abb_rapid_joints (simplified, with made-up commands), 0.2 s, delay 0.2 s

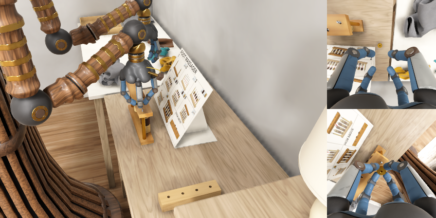R joints -39 -7 9 118 1 -111 -141, 425 -51 205, 0 0 -100, -99 15 0, 23, tips 0 -22 179, 22 0 178, -1 21 178, -21 0 179. L joints -30 4 41 109 -3 -112 -58, 539 321 212, 0 0 -100, -71 71 0, 59, tips 0 39 179, 39 1 179, 0 -39 179, -39 0 179. Torso joints 626. Base. Camera 256 -1028 836, 22 80 -56, 96 -27 -2
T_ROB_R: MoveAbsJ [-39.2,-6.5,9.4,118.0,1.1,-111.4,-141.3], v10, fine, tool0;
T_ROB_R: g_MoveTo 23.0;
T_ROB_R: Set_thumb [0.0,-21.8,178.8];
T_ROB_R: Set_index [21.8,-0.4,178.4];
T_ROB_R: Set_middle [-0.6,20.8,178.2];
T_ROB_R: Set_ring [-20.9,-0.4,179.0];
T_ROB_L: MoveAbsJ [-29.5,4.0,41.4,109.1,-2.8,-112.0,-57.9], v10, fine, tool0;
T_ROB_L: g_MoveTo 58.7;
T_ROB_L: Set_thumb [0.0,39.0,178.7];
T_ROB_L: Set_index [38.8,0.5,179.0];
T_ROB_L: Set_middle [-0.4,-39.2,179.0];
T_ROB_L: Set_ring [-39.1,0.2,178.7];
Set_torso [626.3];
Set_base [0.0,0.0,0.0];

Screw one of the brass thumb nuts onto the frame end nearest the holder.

T_ROB_R: MoveAbsJ [-38.5,-6.6,10.2,116.6,1.3,-109.9,-142.7], v30, fine, tool0;
T_ROB_R: g_MoveTo 8.4;
T_ROB_R: Set_thumb [0.0,-7.0,170.8];
T_ROB_R: Set_index [1.6,-0.5,167.1];
T_ROB_R: Set_middle [-0.6,1.8,167.2];
T_ROB_R: Set_ring [1.7,-0.1,166.6];
T_ROB_L: g_MoveTo 58.5;
T_ROB_L: Set_thumb [0.0,38.8,178.6];
T_ROB_L: Set_index [38.9,0.5,179.0];
T_ROB_L: Set_middle [-0.4,-39.4,179.0];
T_ROB_L: Set_ring [-39.2,0.3,178.7];
